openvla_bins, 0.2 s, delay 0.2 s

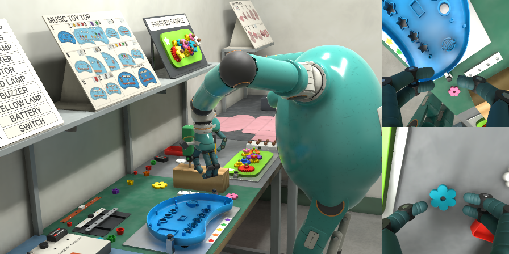R 82 102 2156, 4 97 25, -100 5 -3, 55, tips 0 -37 134, 12 35 136, -12 35 135. L 43 156 1619, 3 97 25, -46 -21 86, 33, tips 0 26 129, 12 -24 131, -12 -24 131. Base. Camera 677, -3 -97 -25

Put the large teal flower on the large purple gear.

129 132 131 127 129 130 112 128 128 128 128 128 128 128 128 128 128 128 128 128 128 128 66 128 128 128 128 128 128 128 128 128 128 128 128
